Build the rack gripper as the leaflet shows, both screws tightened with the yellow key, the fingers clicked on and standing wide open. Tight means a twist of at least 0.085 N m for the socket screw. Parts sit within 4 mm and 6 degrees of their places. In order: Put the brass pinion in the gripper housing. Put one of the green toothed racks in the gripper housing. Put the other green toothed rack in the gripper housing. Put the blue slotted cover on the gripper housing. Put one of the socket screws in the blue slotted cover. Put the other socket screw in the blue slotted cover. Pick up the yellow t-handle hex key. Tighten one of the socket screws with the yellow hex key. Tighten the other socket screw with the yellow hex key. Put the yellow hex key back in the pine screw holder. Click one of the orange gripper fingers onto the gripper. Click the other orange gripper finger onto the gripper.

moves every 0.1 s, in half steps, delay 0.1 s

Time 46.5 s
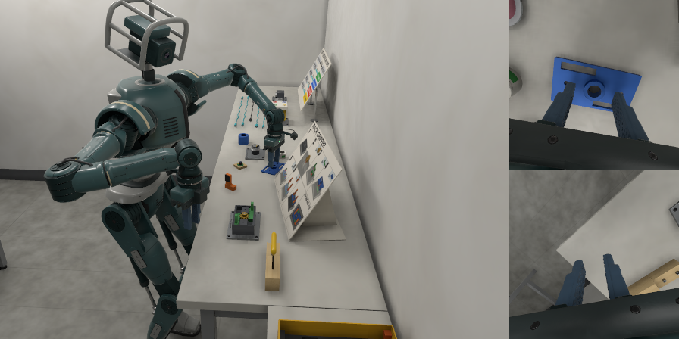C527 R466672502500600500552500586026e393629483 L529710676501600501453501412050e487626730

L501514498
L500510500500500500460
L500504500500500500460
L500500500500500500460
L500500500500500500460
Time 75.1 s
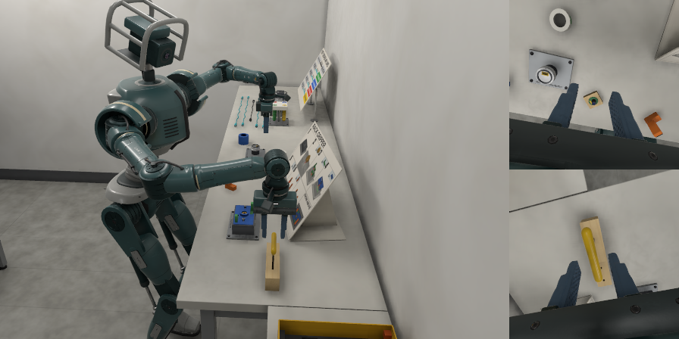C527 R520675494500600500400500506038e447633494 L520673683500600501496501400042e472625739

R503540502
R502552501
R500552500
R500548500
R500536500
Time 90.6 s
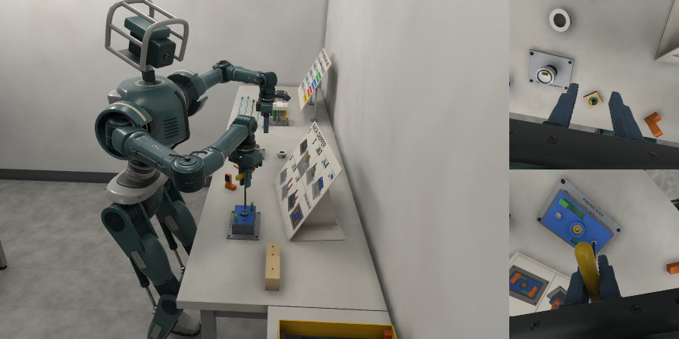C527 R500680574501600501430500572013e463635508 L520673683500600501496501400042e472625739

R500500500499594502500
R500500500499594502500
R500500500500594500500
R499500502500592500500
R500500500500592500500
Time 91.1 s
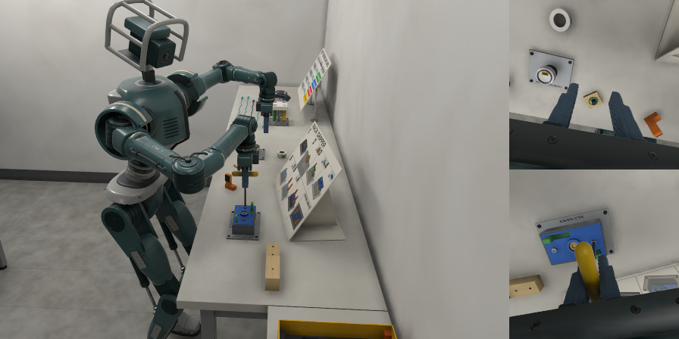C527 R501680574501600500512500599013e464637509 L520673683500600501496501400042e472625739

R500500500500594500500
R500500500502594501500
R500500500502592501500
R500500500500592500500
R499500502500594500500
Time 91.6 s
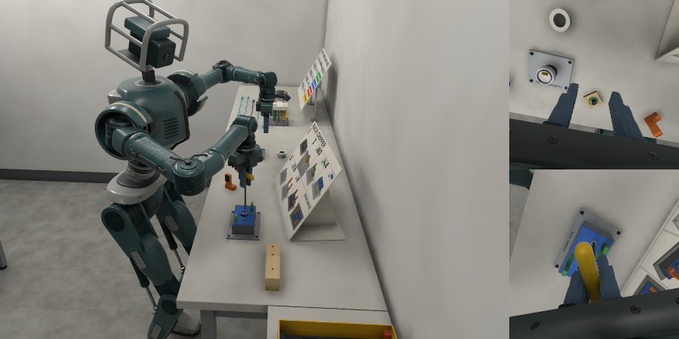C527 R501680573501600499584499554013e464638509 L520673683500600501496501400042e472625739

R500500500500592500500
R500500500502588501500
R500500500502574501500
R500500500500540500500
hold
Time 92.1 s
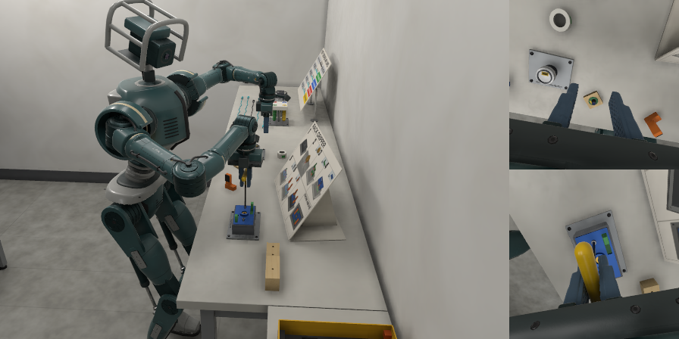C527 R501680573500600499598499481013e464640509 L520673683500600501496501400042e472625739

hold
R501494503
R501488503502494501500
R499488502502462501500e501484498
R498494499500424500500e498468492
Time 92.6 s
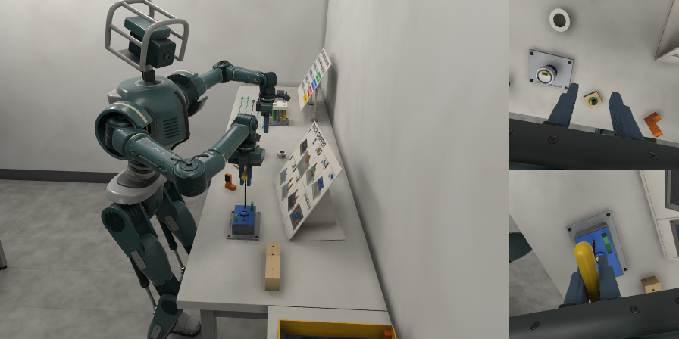C527 R501679573500600499599500485013e464639510 L520673683500600501496501400042e472625739

R499500497500402500500
R500500500500394500500
R500500500500390500500
R500498500500390500500
R499500497500390500500
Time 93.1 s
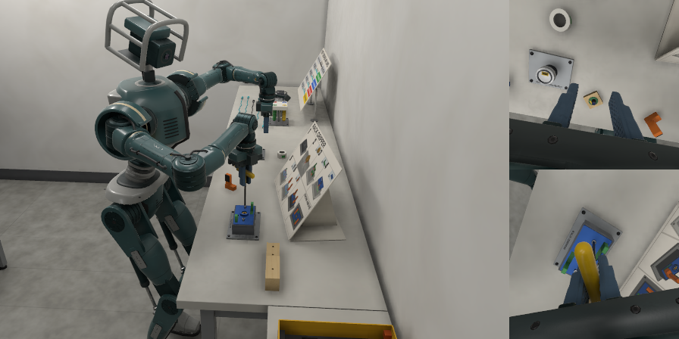C527 R501679574500600500569500572013e464635509 L520673683500600501496501400042e472625739

R501500498500390500500
R500500500501390498500
R500500500501390498500
R501500498500390500500
R503500499500388500500
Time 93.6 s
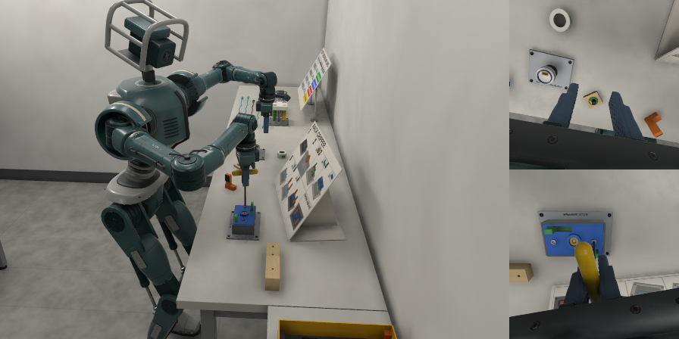C527 R501679574501600501473500596013e464634508 L520673683500600501496501400042e472625739

R502500501500388500500
R500500500500390500500
R500500500500390500500
R500500500500390500500e499488497
R500498500500390500500
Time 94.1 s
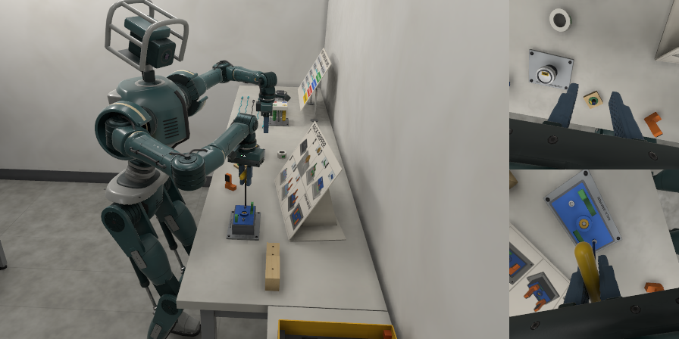C527 R500679574500600501403500524013e464634508 L520673683500600501496501400042e472625739

R500498500500390500500
R500498500500388500500
R500500500500388500500
R500500500500390500500
R500500500500390500500
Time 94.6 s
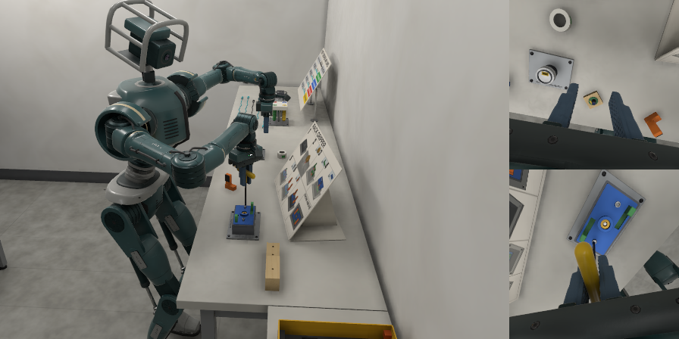C527 R500679573499600501431500428013e464633508 L520673683500600501496501400042e472626739

R500500500500390500500
R500500500500390500500
R500500500500396500500
R500500500500410500500
R500500500500446500500
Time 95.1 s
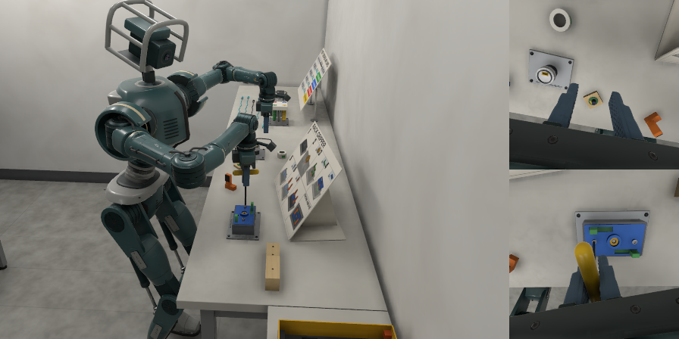C527 R500679572499600500524500403013e464633508 L520673683500600501496501400042e472626739

R500500500498480499500
hold
R500498500500500500500
hold
hold
R500502500500502500500
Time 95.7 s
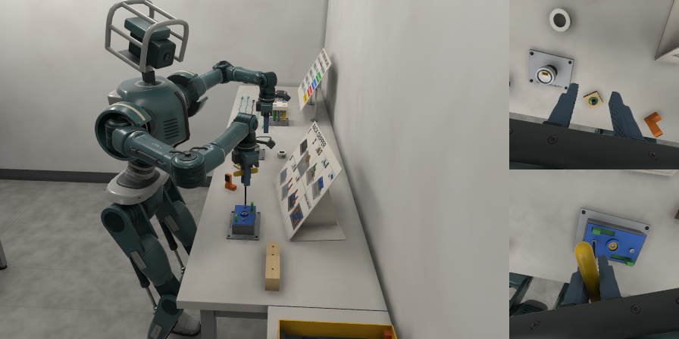C527 R500679572499600500539500408013e464633508 L520673683500600501496501400042e472626739

R500504500
R498506499
R498506499
R500504500
R500502500
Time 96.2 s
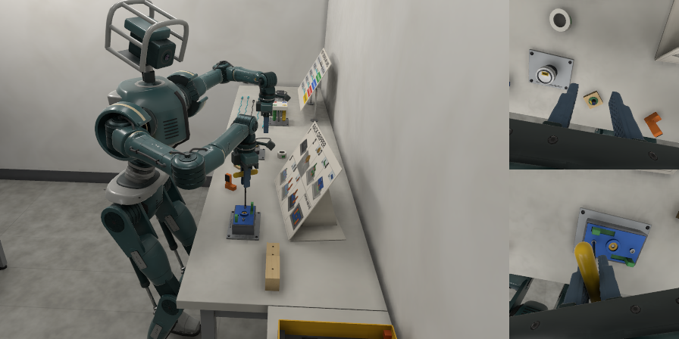C527 R500680572499600500538500408013e464633508 L520673683500600501496501400042e472626739

R500502500500506500500
R500500500500536500500
R500500500500570500500
R500500500500586500500
R500500500500590500500
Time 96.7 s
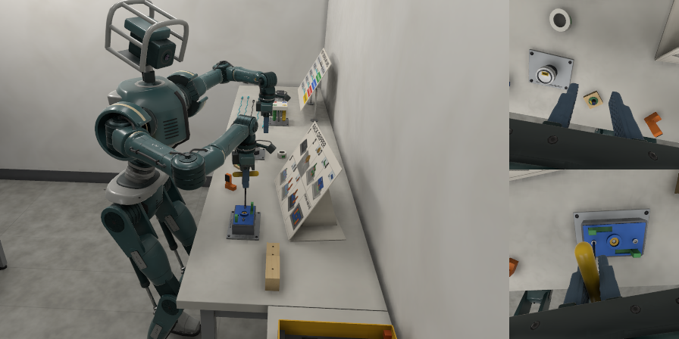C527 R500680572499600500504500400013e464634508 L520673683500600501496501400042e472626739

R500500500500592500500
R500500500500594500500
R498500499500594500500
R498500499500592500500
R498500499500592500500
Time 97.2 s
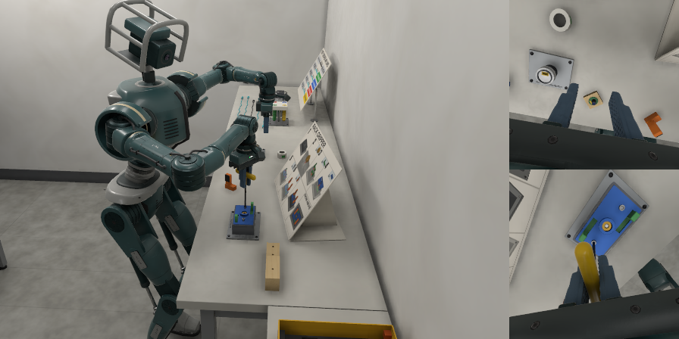C527 R499680573499600501425500433013e464634508 L520673683500600501496501400042e472626739

R500500500500592500500
R500500500500594500500
R500500500500594500500
R499500502500592500500
R499500502499592502500
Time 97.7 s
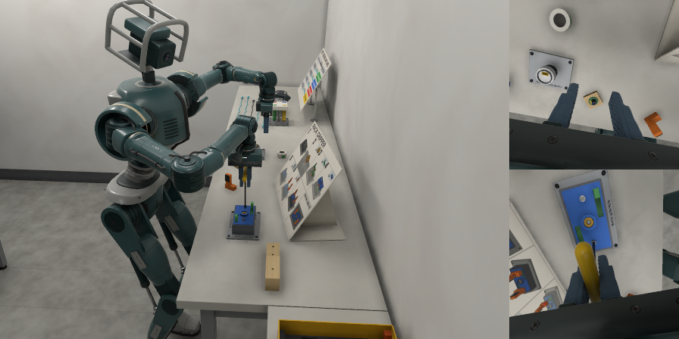C527 R499680574500600501401500515013e463636508 L520673683500600501496501400042e472626739

R499500502499592502500
R498500499500592500500
R498500499500592500500
R500500500500594500500
R499500502499594502500
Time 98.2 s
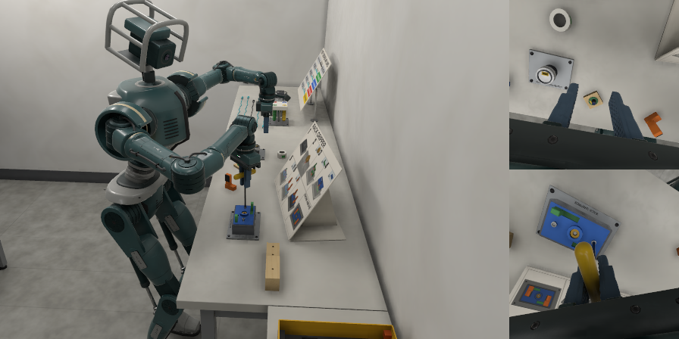C527 R500680574501600501448500586013e463637508 L520673683500600501496501400042e472626739

R499500502499592502500
R500500500500592500500
R500500500500594500500
R500500500500594500500
R500500500500592500500
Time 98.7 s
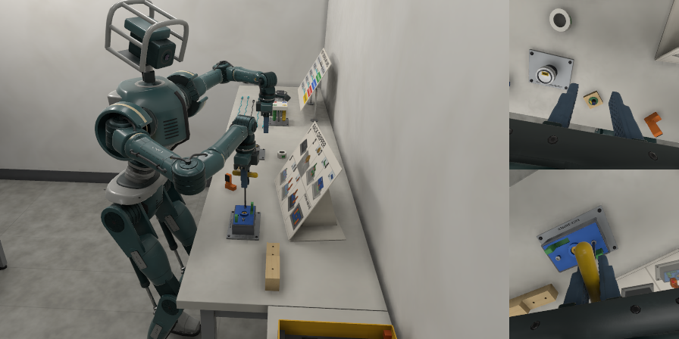C527 R501680574501600500534500594013e464638509 L520673683500600501496501400042e472626739

R500500500500592500500
R500500500500594500500
R500500500500594500500
R500500500500592500500
R500500500500590500500
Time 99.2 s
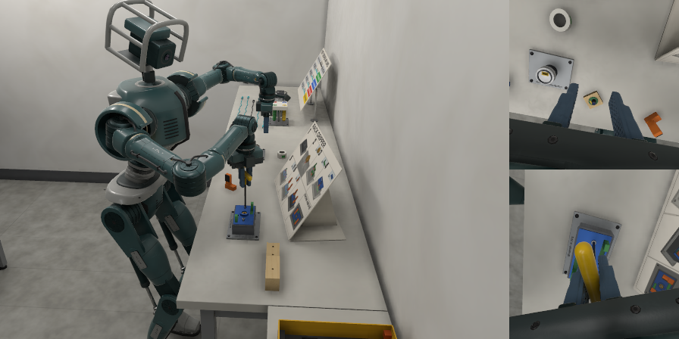C527 R501680573501600499594499534013e464639509 L520673683500600501496501400042e472626739

R501500498502588501500
R501500498502566501500
R500500500500530500500
hold
hold
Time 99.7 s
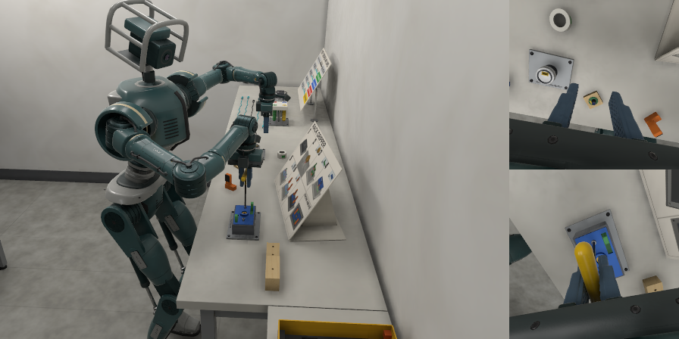C527 R501680573500600499598500479013e464640510 L520673683500600501496501400042e472626739

hold
R500494500e499488497
R500488500500492500500e500472496
R500488500500460500500e500470496
R500496500500424500500e501480498
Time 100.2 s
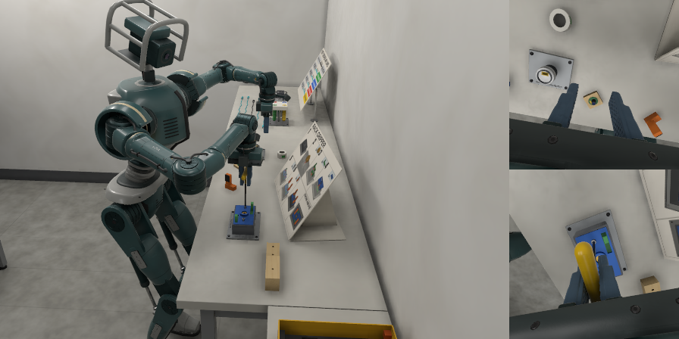C527 R501679573500600499599499486013e464637509 L520673683500600501496501400042e472625739

R500500500500402500500
R497500501500394500500
R499498502500392500500
R500500500500390500500
R500500500500390500500
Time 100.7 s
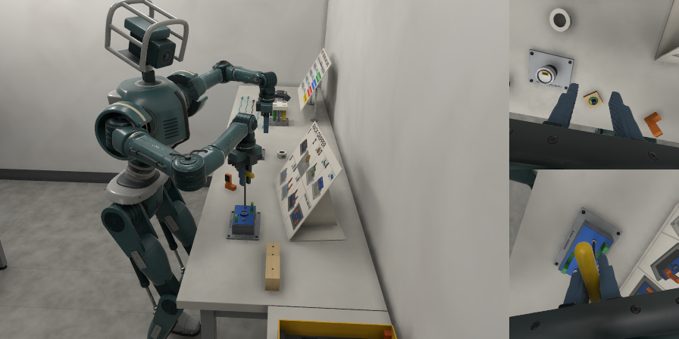C527 R501679574501600499569500572013e464635509 L520673683500600501496501400042e472625739

R500500500500390500500
R498500499500390500500
R499500497500390500500
R499500497500388500500
R500500500500388500500
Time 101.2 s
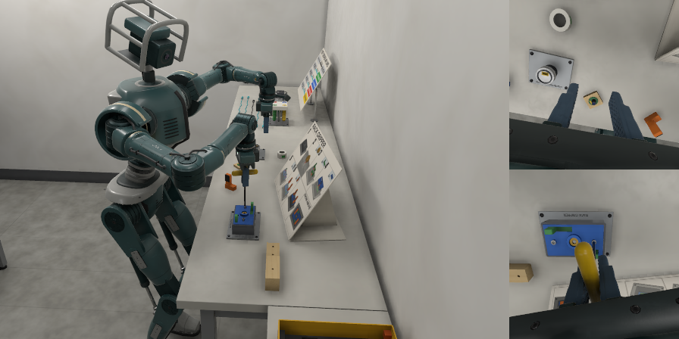C527 R500679574501600500472500596013e464634508 L520673683500600501496501400042e472625739

R500498500500390500500
R500498500500390500500
R501500498500390500500
R501502498502390501500
R500500500502390501500
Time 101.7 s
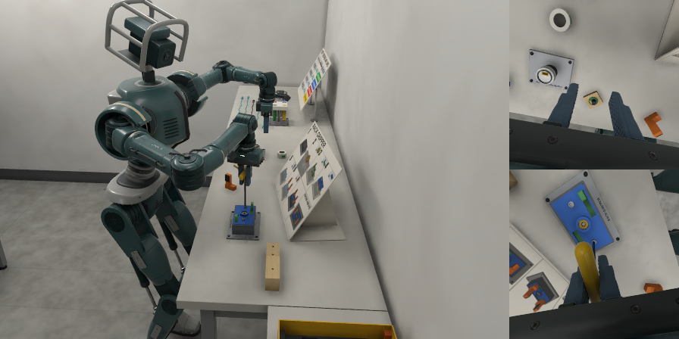C527 R499679574500600501403500524013e463634508 L520673683500600501496501400042e472625739

R500500500500390500500
R500498500500388500500
R500500500500388500500
R501500498500390500500
R500500500500390500500e502488501
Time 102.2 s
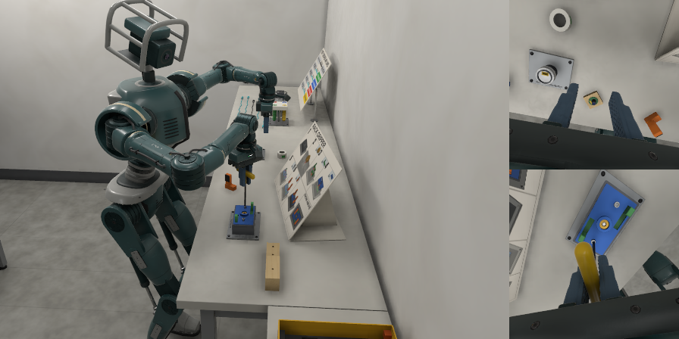C527 R499679573499600501431500428013e464634508 L520673683500600501496501400042e472625739

R500500500500390500500
R502498501500390500500
R502498501500396500500
R502500501500410500500
R500500500500446500500
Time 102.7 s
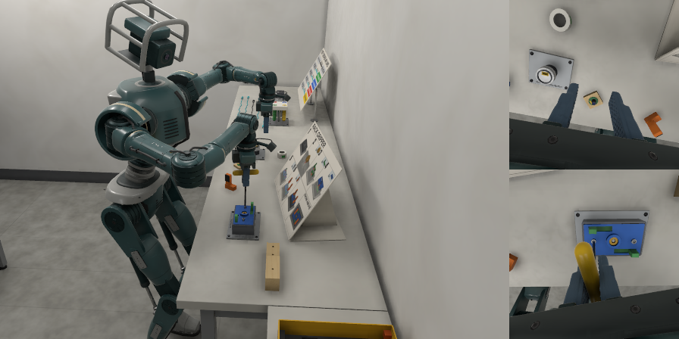C527 R500679572499600500524500403013e464632508 L520673683500600501496501400042e472625739

R500500500500480500500
hold
R500500500
hold
R500502500
R500502500500502500500
R500504500
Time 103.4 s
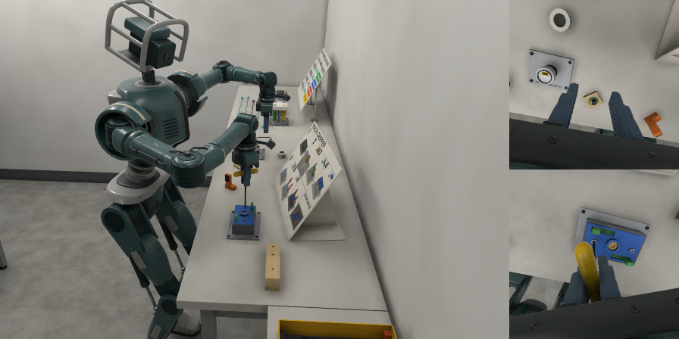C527 R500679572499600499540500408013e464632508 L520673683500600501496501400042e472625739

R500506500
R500506500
R500504500
hold
R500502500500506500500
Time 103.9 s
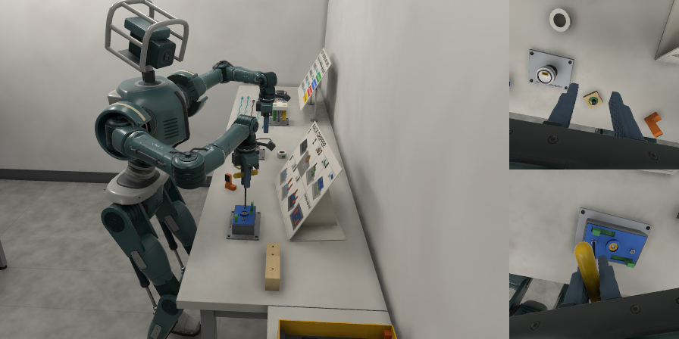C527 R500680572499600499539500408013e464633508 L520673683500600501496501400042e472625739

R500500500500536500500
R498500499500570500500
R498500499500588500500
R498500499500592500500
R498500499500592500500
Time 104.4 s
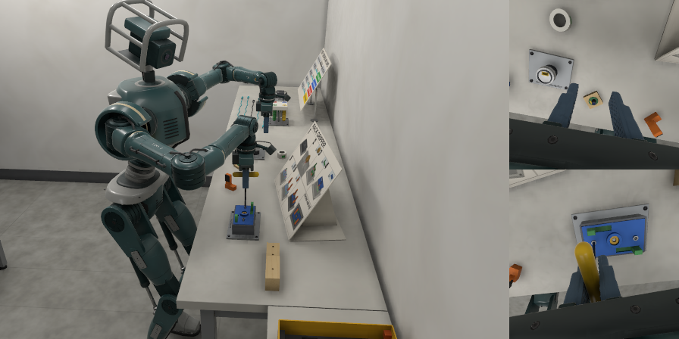C527 R500680572499600500495500400013e464634508 L520673683500600501496501400042e472625739

R498500499499592502500
R498500499499592502500
R498500499500592500500
R498500499500594500500
R497500501499594502500
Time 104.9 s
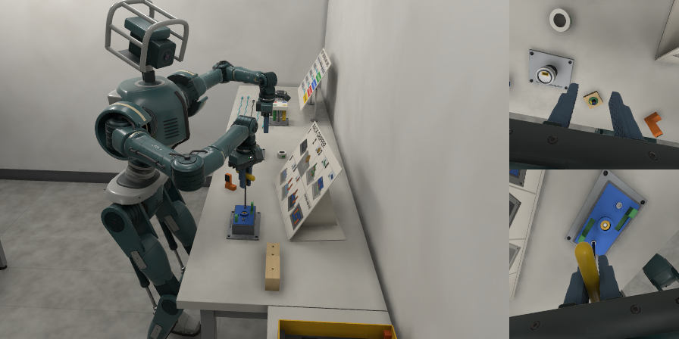C527 R499681573499600501420500440013e463635508 L520673683500600501496501400042e472625739

R497500501499592502500
R497500501500592500500
R497500501500594500500
R499500502499594502500
R499500502499592502500
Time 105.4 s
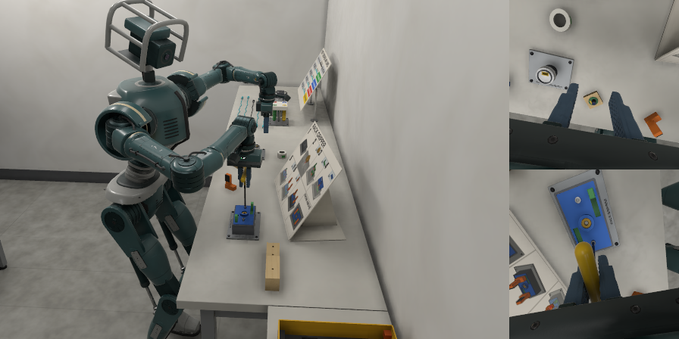C527 R499681574501600502403500524013e463636508 L520673683500600501496501400042e472625739

R500500500500592500500
R500500500500594500500
R500500500500594500500
R500500500500592500500
R500500500500592500500
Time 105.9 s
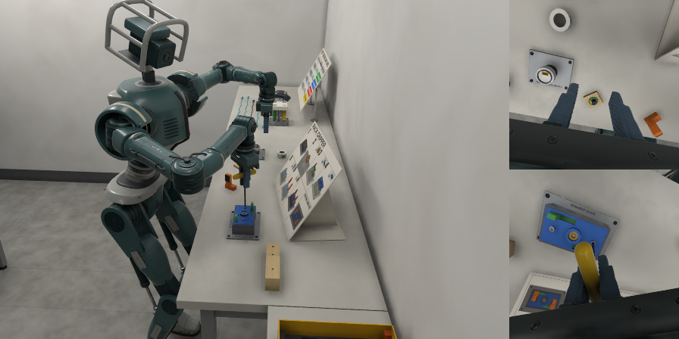C527 R500681575502600501457500590013e463637508 L520673683500600501496501400042e472625739

R500500500499594502500
R500500500499594502500
R500500500499592502500
R500500500500592500500
R502500501500594500500
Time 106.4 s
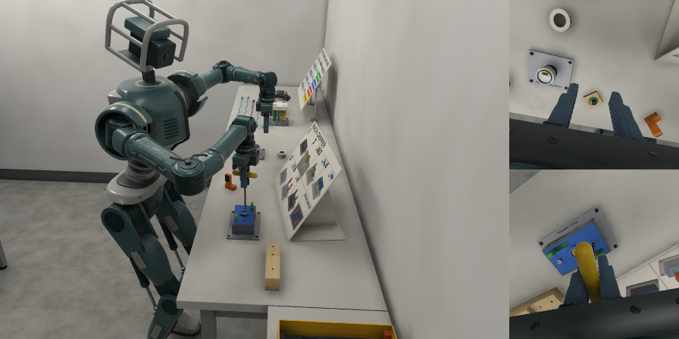C527 R501681574502600500542500591013e464638509 L520673683500600501496501400042e472625739

R502500501500594500500
R500500500500592500500
R501500498500592500500
R501500498500592500500
R501500498500588500500
